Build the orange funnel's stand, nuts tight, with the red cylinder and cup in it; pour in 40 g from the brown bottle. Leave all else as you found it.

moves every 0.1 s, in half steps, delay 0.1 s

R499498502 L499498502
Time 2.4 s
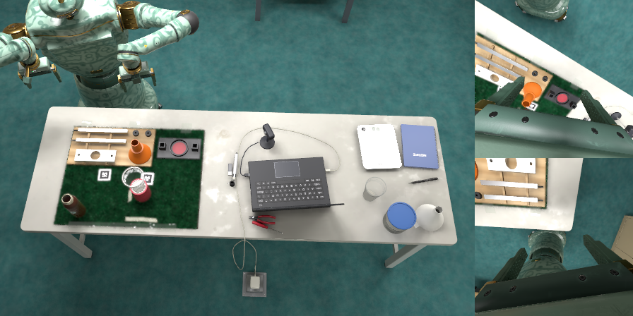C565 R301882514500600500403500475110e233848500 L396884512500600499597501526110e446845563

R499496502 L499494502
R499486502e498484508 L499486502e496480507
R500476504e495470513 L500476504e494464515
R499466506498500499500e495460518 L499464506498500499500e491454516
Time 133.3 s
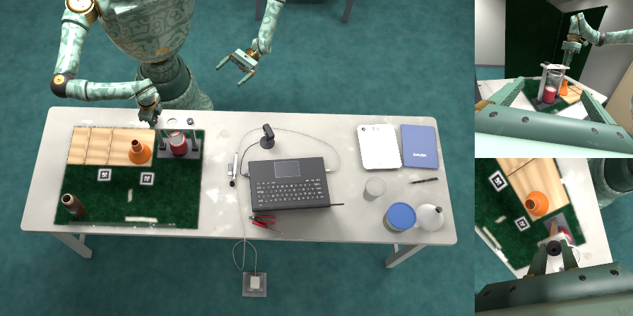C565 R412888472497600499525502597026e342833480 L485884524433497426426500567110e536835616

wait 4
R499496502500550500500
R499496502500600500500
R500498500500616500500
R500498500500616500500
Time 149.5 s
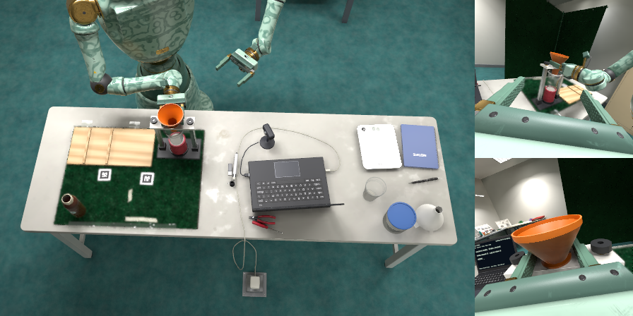C565 R432885469509495400400499491065e355889520 L485884524433497426426500567110e536835616

hold
R498500503
R497498521
R495498545
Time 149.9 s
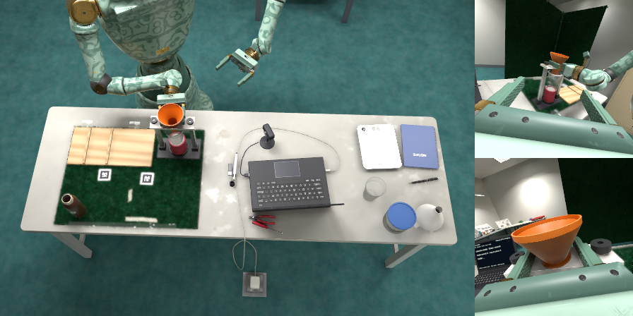C565 R432885470509495400400499491074e355889521 L485884524433497426426500567110e536835616

R492498571
R485500583500502500500e495520545
R462514568504504500500e475518541
R434528543509506500504e445514536
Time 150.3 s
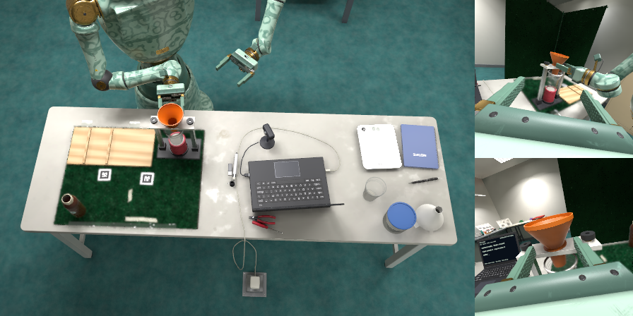C565 R429886485508496400400499492074e352893530 L485884524433497426426500567110e536835616

R413538516512506500500e425506524
R403542494512508500506e415496517
R399540475510510499500e415488508
R402538466510512499503e418482502
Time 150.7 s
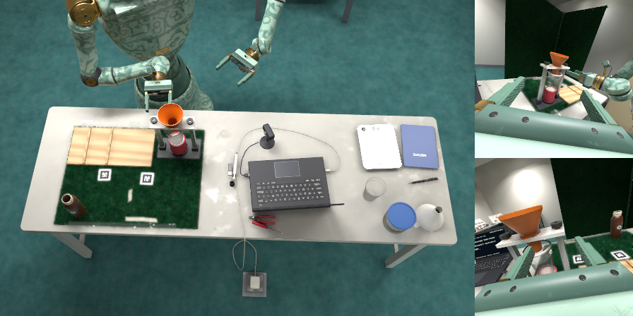C565 R410894488504505400400500496080e334893534 L485884524433497426426500567110e536835616

R406536454510512499500e427476496
R409530446507512499500e431472491
R412528439507512499500e439470486
R417524435507512499505e446468481
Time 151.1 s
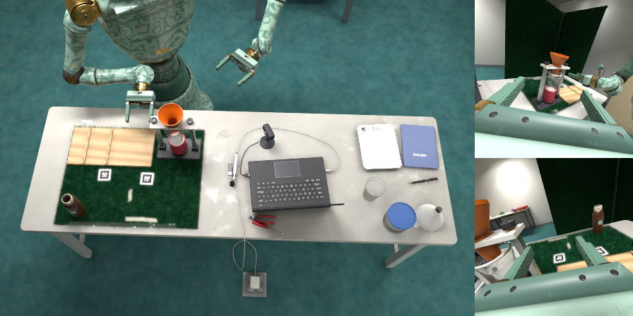C565 R390902477496511401400501505083e319887532 L485884524433497426426500567110e536835616

R420522430507512499500e453466478
R425520426507512499500e461466476
R428520423507510499500e467466472
R431518422506510501503e471464470
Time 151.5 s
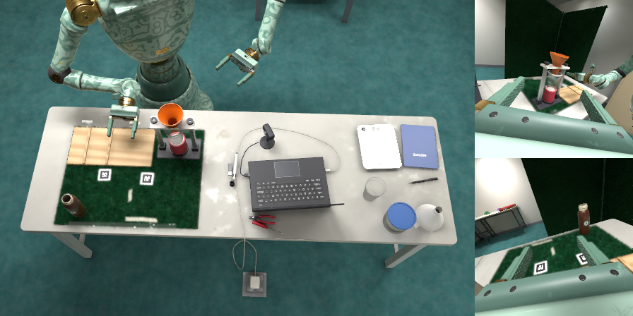C565 R372907461487516402401501513088e309879526 L485884524433497426426500567110e536836616

R432518421504508500500e477464471
R436518418507508499500e480466470
R436520418510508499500e485468469
R438520419508506498500e489468471
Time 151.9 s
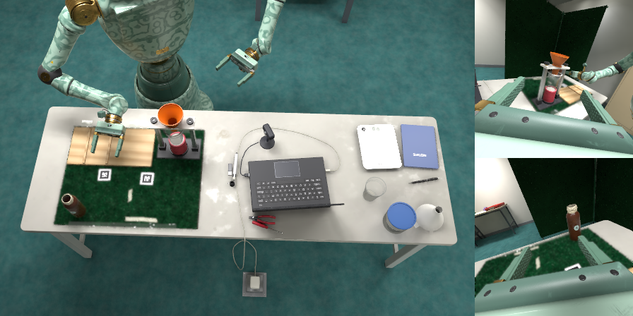C565 R357911443480521404402500520091e305872519 L485884524433497426426500567110e536836616

R439522417508504498500e493470471
R440524418510502499500e498474471
R439526420512502500500e500476472
R442526424513500498500e504478472
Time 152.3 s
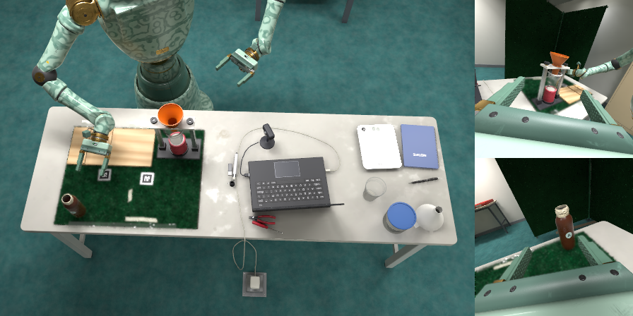C565 R343916424477527406403500524091e305866513 L485884524433497426426500567110e536836616

R450522438511500497500
R464516454508500498500
R482510479
R496504495
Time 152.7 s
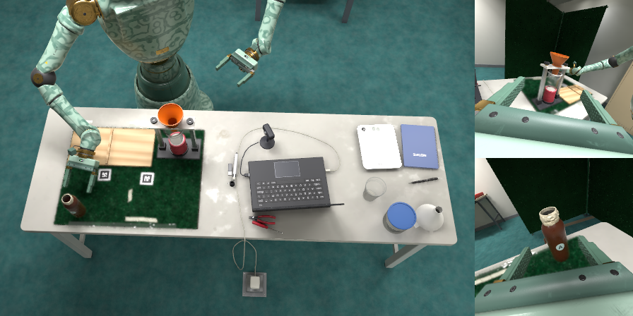C565 R333920412477534409403500525091e306864510 L485884524433497426426500567110e536835616

hold
hold
hold
R496506482500498500493
R489512462500498500480
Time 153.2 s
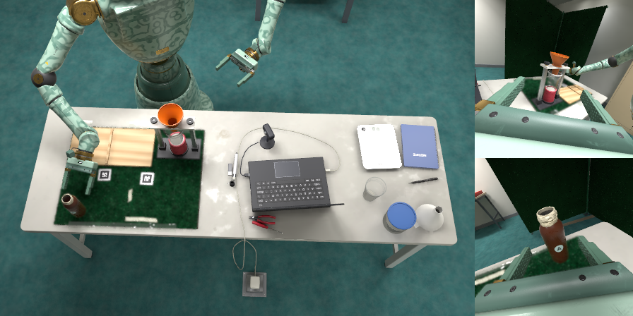C565 R333921411478534409403500524091e307864509 L485884524433497426426500567110e536835616

R485520441
R483526433
R487520445
R493512464
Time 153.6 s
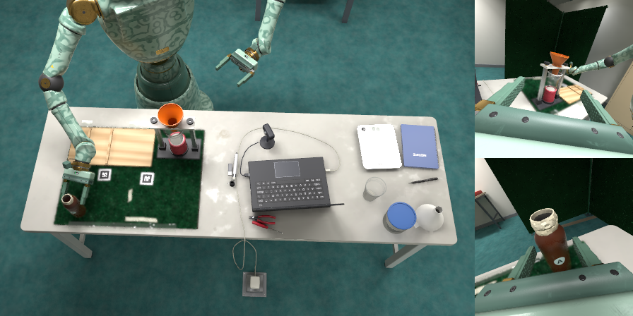C565 R329925400478534409403500523071e315867505 L485884524433497426426500567110e536835616

R496506482
hold
hold
R499500502500500500460
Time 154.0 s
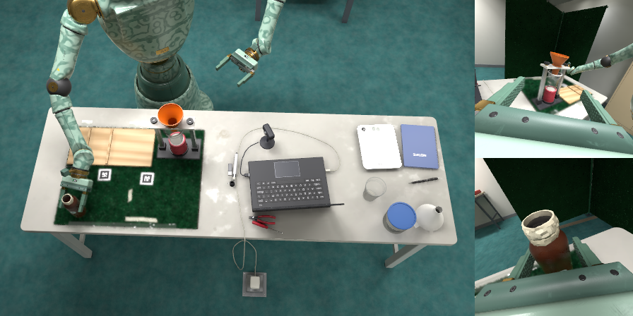C565 R328927395478534409403500523071e321868502 L485884524433497426426500567110e536835616

R499500502500502500460
R500500500500502500460
R502500501500500500490
R500500500501498498490
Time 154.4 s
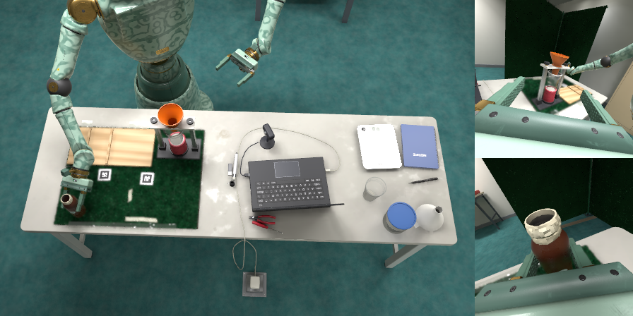C565 R328927395477534409403500524053e322868502 L485884524433497426426500567110e536835616

R500500500501500498490
R500500500500500500500
hold
hold
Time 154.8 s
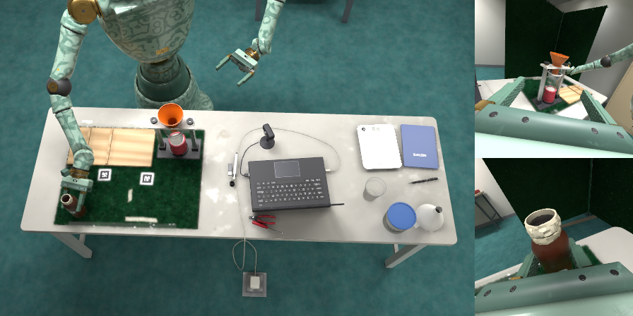C565 R328927395478534409403500524053e321868502 L485884524433497426426500567110e536835616

hold
hold
R500482500
R503460502
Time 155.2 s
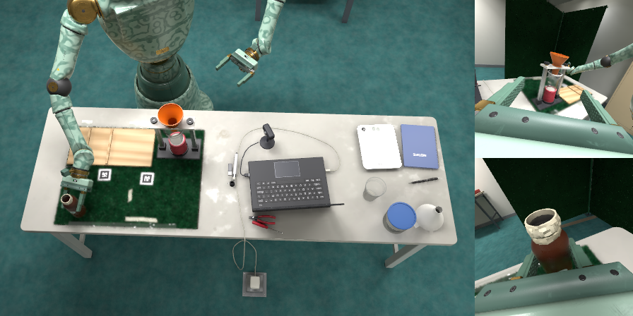C565 R328927395478534409403500524053e320867502 L485884524433497426426500567110e536836616

R518430508500492500500e446462502
R537406516498484499500e434448504
R554398523498480499500e437444506
R567402528499476502500
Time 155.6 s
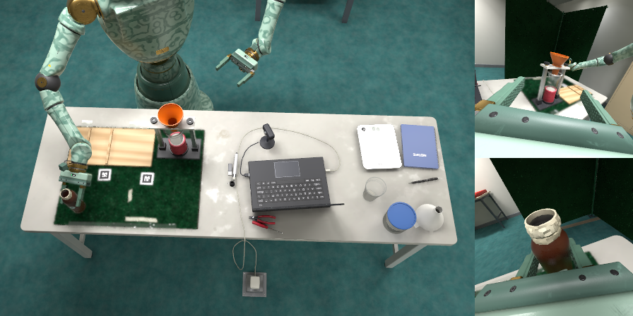C565 R334911397485535407401500517053e307857503 L485884524433497426426500567110e536835616

R573406529499474502500
R574408532498474499500
R576410536498472499500
R578412537498472499500
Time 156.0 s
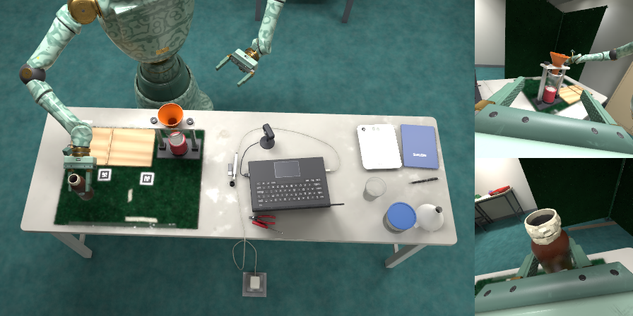C565 R350891404502535406400500498053e300848504 L485884524433497426426500567110e536835616

R580414538498474499500
R580412541498472499500e491464492
R579416542500472500500e493466492
R579416542500472500500e499472490
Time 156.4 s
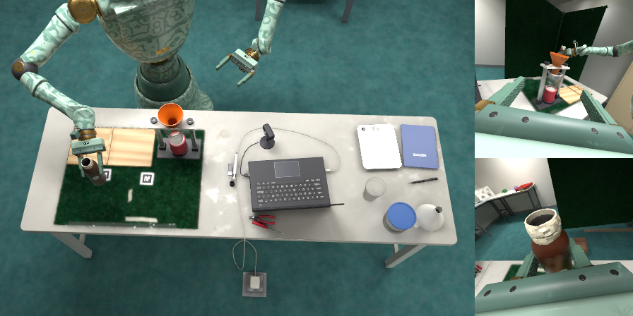C565 R367873413521535408402500478053e297840503 L485884524433497426426500567110e536836616

R581416543498472499500
R580416545498470499500
R580416545498470499500
R576418545498470499500
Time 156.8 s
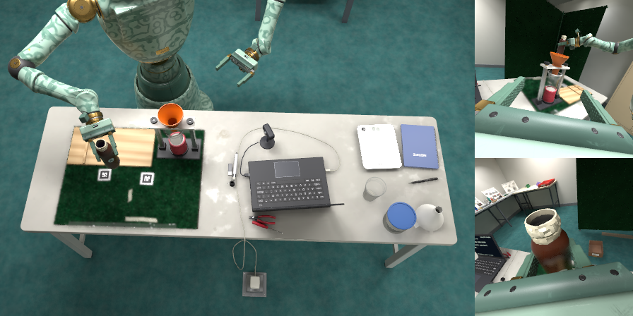C565 R385856422539535415409500458053e299836500 L485884524433497426426500567110e536836616

R564430538498474499500
R546448528500482500500
R523472515500490500500
R506490506
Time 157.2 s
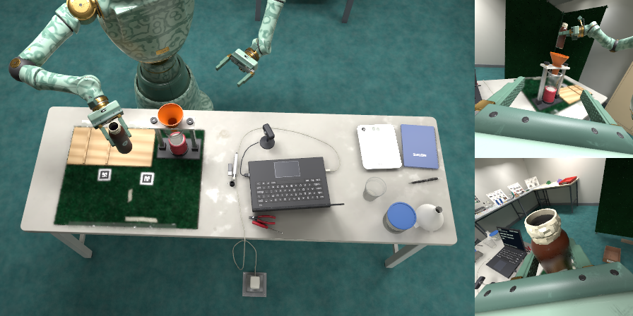C565 R397843429553535422417500444053e301834497 L485884524433497426426500567110e536836616

hold
R500498500
hold
hold
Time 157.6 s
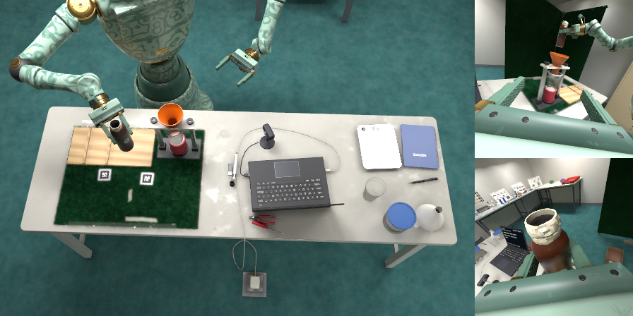C565 R398842429553534423418500443053e301834497 L485884524433497426426500567110e536836616

hold
B501502499
B503507498
B505512498
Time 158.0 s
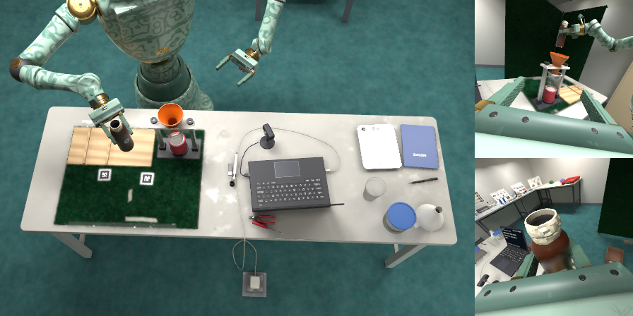C565 R398842429553534423418500443053e303834498 L486883523433497426426500567110e537836616

B507517496
B510523495
B512528494
B514533492
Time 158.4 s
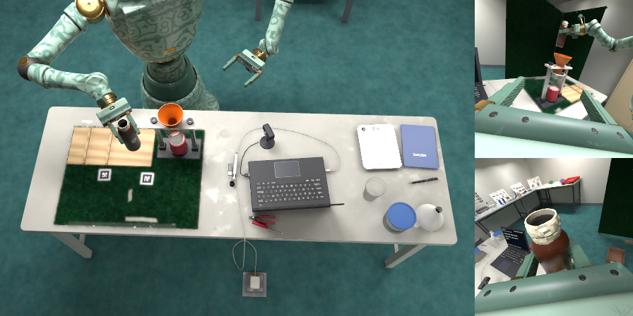C565 R406842430552534422417500444053e312834500 L496884523432497427427500568110e548836614

B516538491
B518543490
B520547489
B522551489
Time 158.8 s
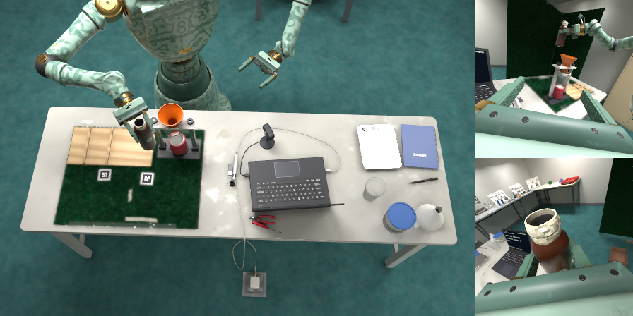C565 R422842431550534420415500447053e329834503 L514884521430497429429500570110e569836611

B524554488
B525557487
B526560486
B527562486
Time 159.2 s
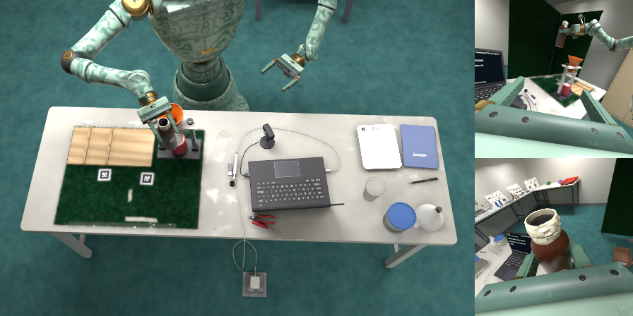C565 R440842431547534419413500450053e346834506 L535884518427497431431500573110e589836607

B528564486
B528565485
B528566484
B529567485
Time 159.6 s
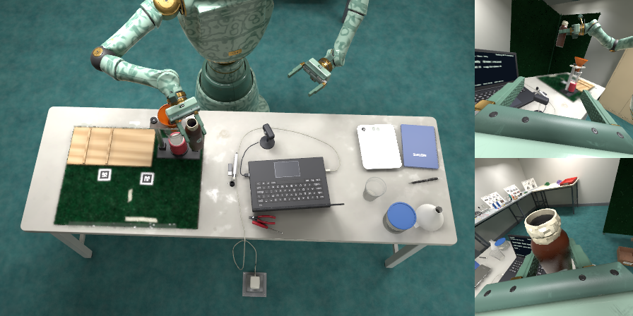C565 R466842430543534416411500455053e380834510 L565884512424497435435500576110e628836597

B529567485
B529566485
B528565485
B527564485
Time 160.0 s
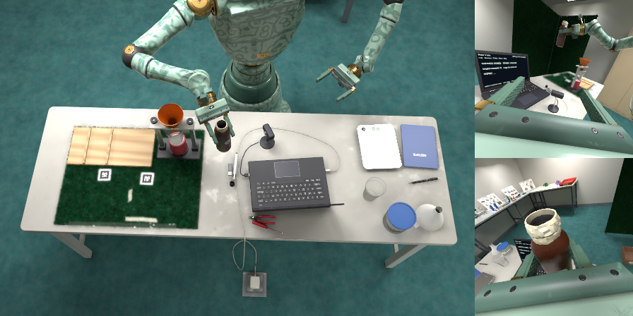C565 R487842428539534415409500458053e401834512 L590884507421497438438500579110e652836590

B527562486
B526560487
B525556487
B523553488
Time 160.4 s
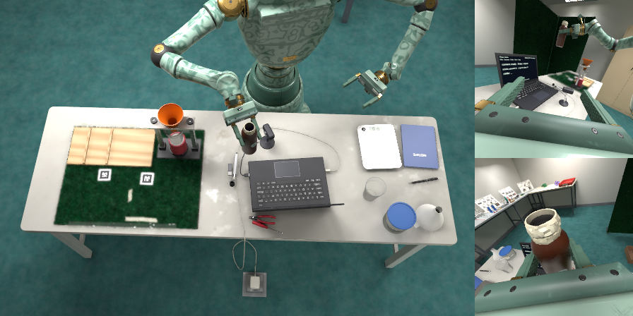C565 R512842425535535413407500463053e433834513 L618884499418497442442500582110e687836578

B521550488
B520546489
B518542491
B516538492
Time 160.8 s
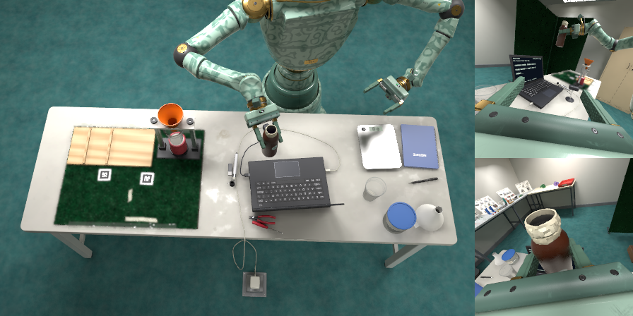C565 R529842423532535412406500466053e453834513 L637884492417497445445500583110e709836569

B514533492
B512528493
B510523495
B507517496
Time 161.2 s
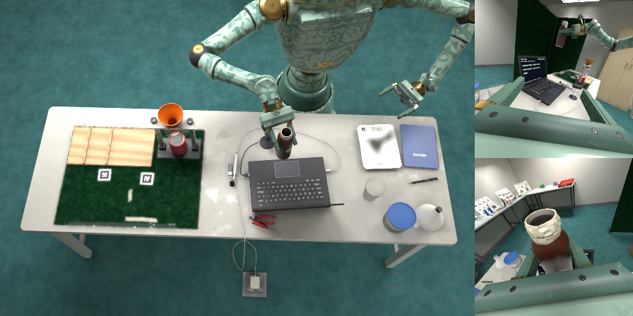C565 R538842421531534411405500467053e462834513 L648884489415497447447500585110e720836564

B505512498
B503506499
hold
hold
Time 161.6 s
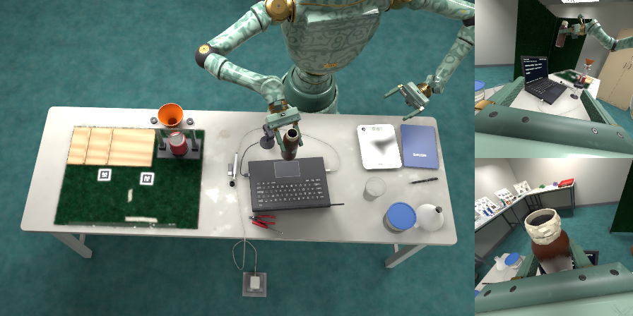C565 R542842420530535411405500468053e468834512 L652884487415497447447500585110e726836562

hold
hold
hold
hold
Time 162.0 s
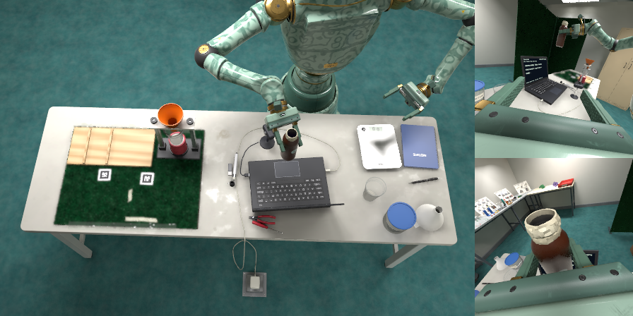C565 R541842420530534411405500468053e468834512 L652884487415497447447500585110e726836562

R499500502 L499500502
R500510500e503524499 L500510500e502518505
R500528500e505554496 L500528500e501540510
R499544497e505572496 L500544500502500501500e503554511
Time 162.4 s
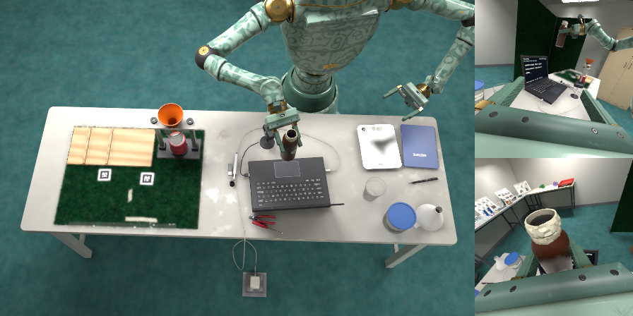C565 R541846420530535411405500468053e468840512 L651887487415497447447500585110e726840563

R499550497500500500500e505574496 L501548498e502558508
R500550500e505572496 L500550500e501558507
R499542502e505568496 L499544502e502552508
R498528503e503560495 L499530502e504544509
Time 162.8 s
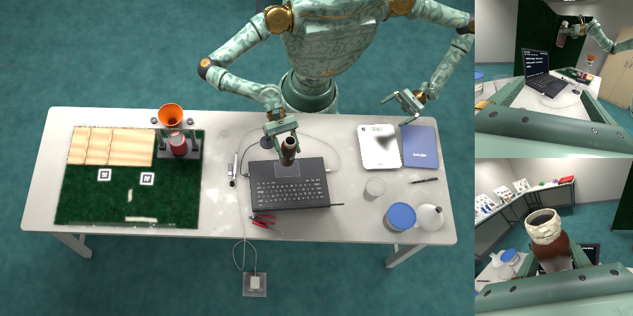C565 R541857420530535411405500468053e469856512 L652898487415497447447499585110e726853564

Re505544496 L499512502498500499500e505528512
R499498502498502499500
hold
R501500503
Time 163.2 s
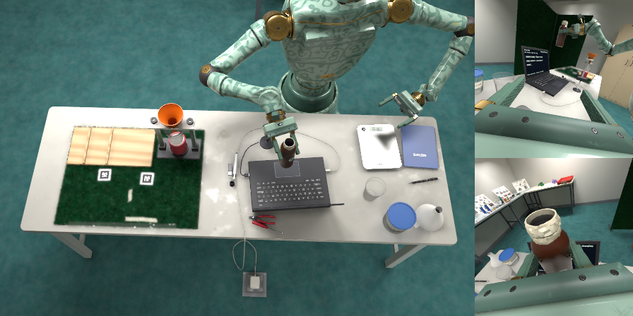C565 R541858420530534411405500468053e470861511 L651899487415497447447500585110e727856566

hold
hold
L499504493503492504500
L496510482506480510500
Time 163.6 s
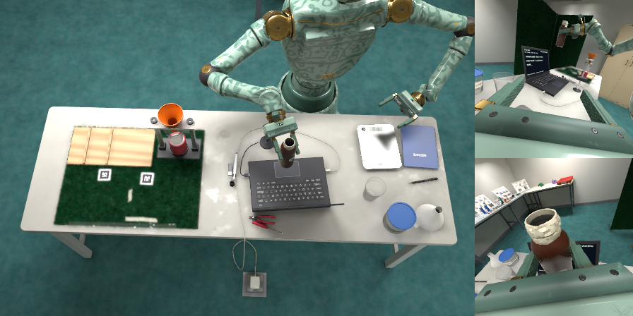C565 R541858420530534411405500468053e470861511 L651900486417497445445499584110e727857566

L493518464509466517500
L492526449513454519497
L489538434517448519500
L486546423520448518500
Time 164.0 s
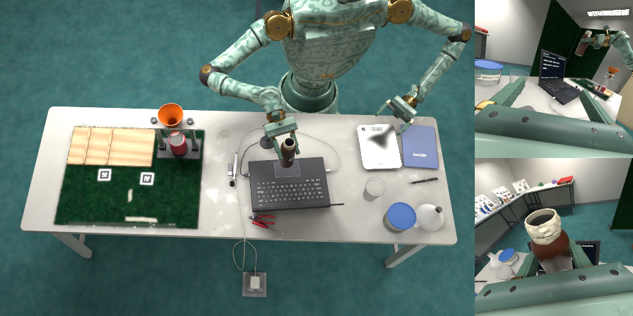C565 R541858420530534411405500468053e470861511 L650906475438493422423483562107e722868564

L483554415521452512500
L481558411520458505497
L477558411518464496500e432576453
L474558412517468486500e431560439
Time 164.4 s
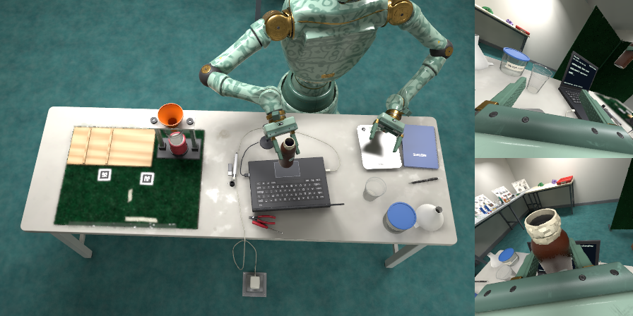C565 R541858420530534411405500468053e470861511 L645918456466503406410472532104e709887557

L471558413516468475500e426550428
L469554416515468465500e417540423
L470544431512472463500e419530432
L477534448509478468500e431520447
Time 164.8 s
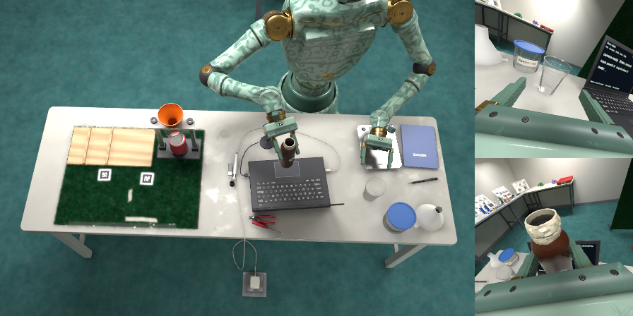C565 R541858420530534411405500469053e470861511 L639929438490517402401491509104e692896542

L489520471505486480500
L496506491
hold
R499498502
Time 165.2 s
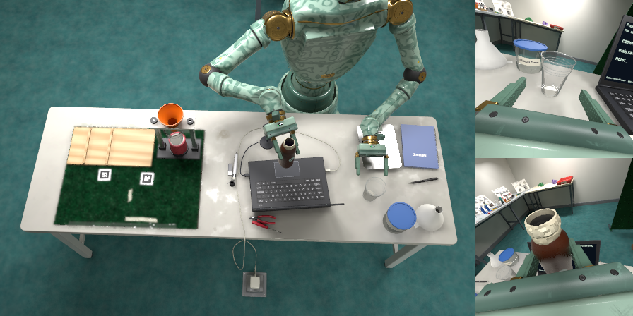C565 R541858420530534411405500468053e470861511 L637932435497519402400500503104e686898539

L500498500
L499498490
L498500476501500498494
L497502460
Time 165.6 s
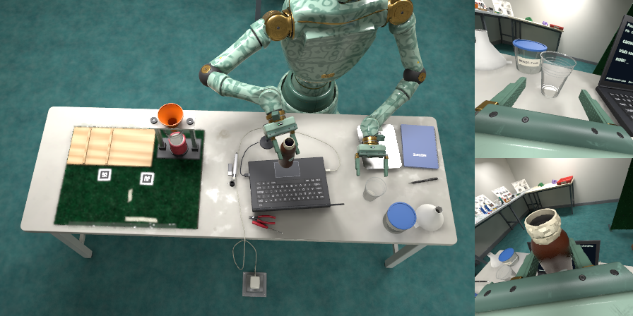C565 R541858420530534411405500468053e470861511 L637932433497520402400500503103e686898538

L498506446500500500487
L498508439
L498510442
L500508452
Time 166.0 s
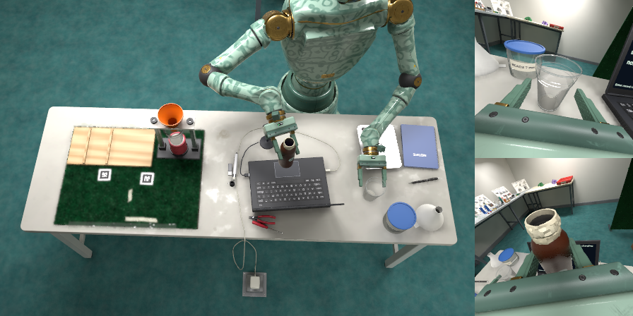C565 R541858420530534411405500468053e470861511 L636934419497520402400500503085e677896528

L501504466
L501502482
hold
hold
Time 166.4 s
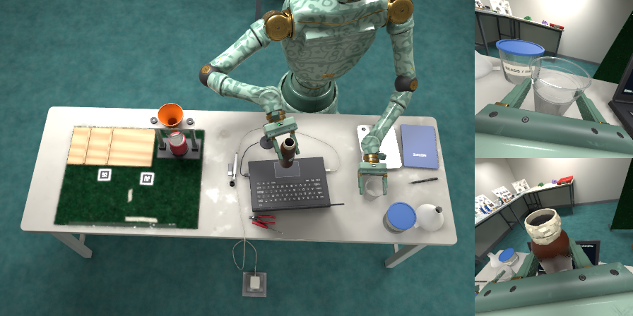C565 R541858420530534411405500468053e470861511 L636935414497520402400500503085e673894524

L499498502500500500479
hold
hold
hold
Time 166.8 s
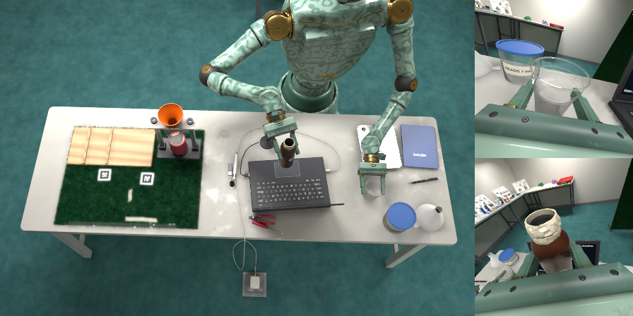C565 R541858420530534411405500468053e470861511 L636935414497520402400500503068e673894524

hold
hold
L500484500
L501468503
L508454523500508500500
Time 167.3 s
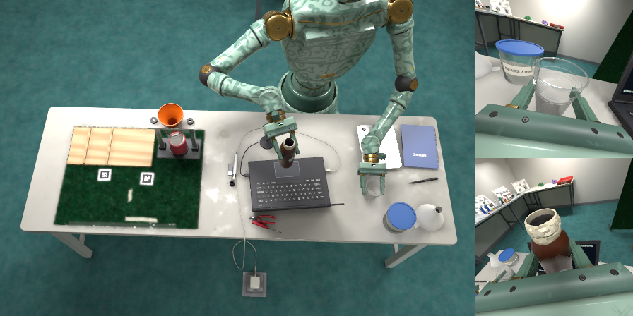C565 R541858420530534411405500468053e470861511 L636933414497520402400500503066e675894525

L514448549500518500500
L522462572500524500500
L525480585500526500500
L527490591499524502500e585474561
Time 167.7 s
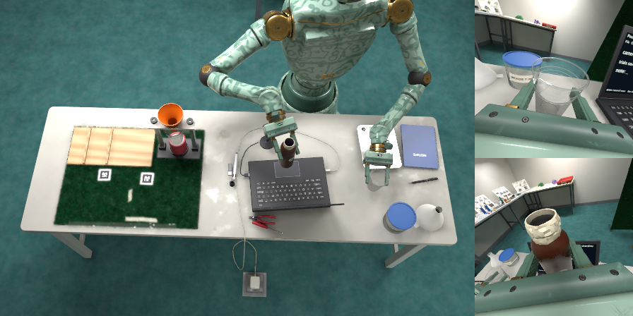C565 R541858420530534411405500468053e470861511 L639924424487520403401500514066e690891531

L526496593499520502500
L526502593500518500500
L524506592500518500500
L523508593499518502500
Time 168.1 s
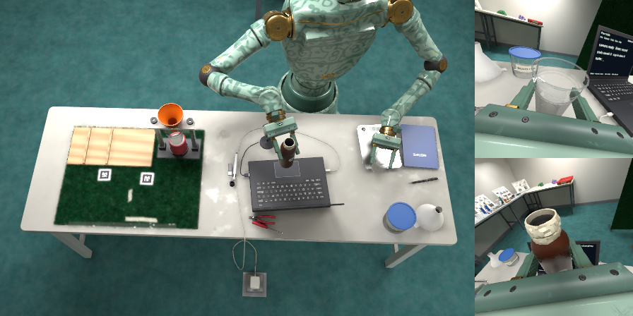C565 R541858420530534411405500468053e470861511 L646923446470520407405500530066e709884549

L523508591499516502500
L517508576500512500500
L512506557500508500500
L506504531499506502500
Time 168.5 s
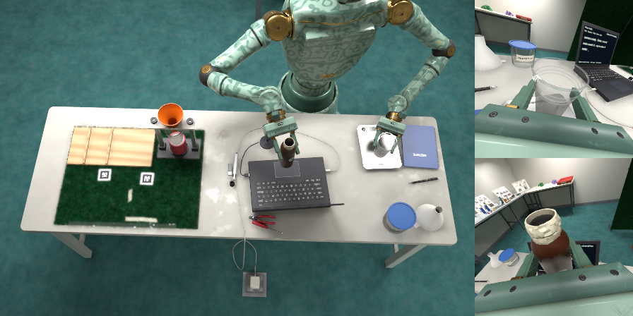C565 R541858420530534411405500468053e470861511 L650925464461520410408500540066e715880562

L501502510
hold
hold
L503510499
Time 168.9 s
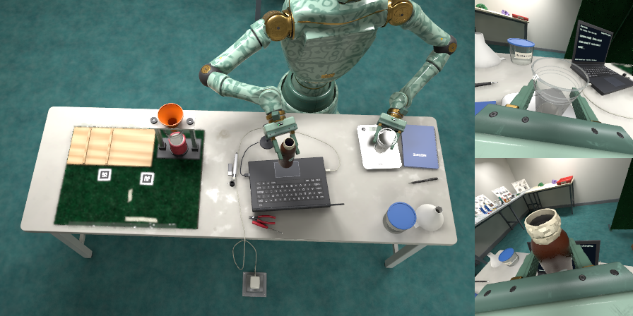C565 R541858420530534411405500468053e470861511 L651926466459520411409499541066e716880563

L505518498499500497500
L505516498
L503512499500500500500
L500510500
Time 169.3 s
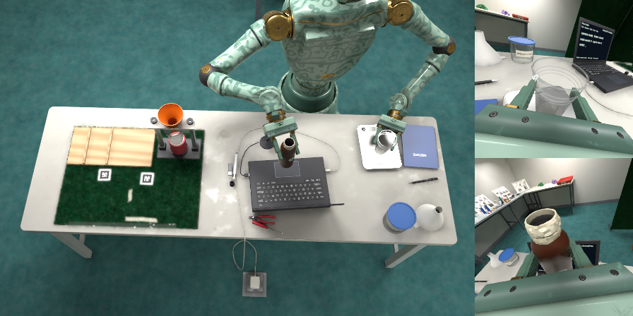C565 R541858420530534411405500468053e470861511 L652929466460520411409501541066e715882563

L499510502
hold
L501504503
hold
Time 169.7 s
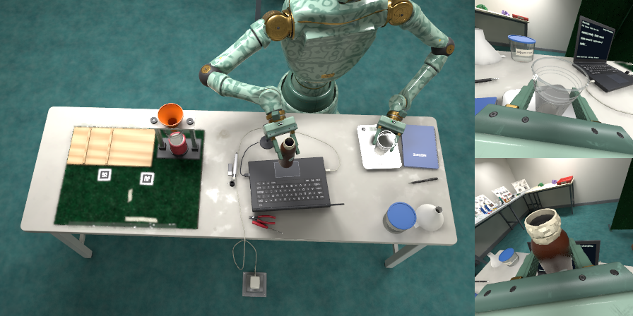C565 R541858420530534411405500468053e470861511 L651930466460520411409501541066e714882563

hold
R527514506501502507500 L501504503502500501526
R556530511503504515500 L503504504
R583542515500506525500 L509496517
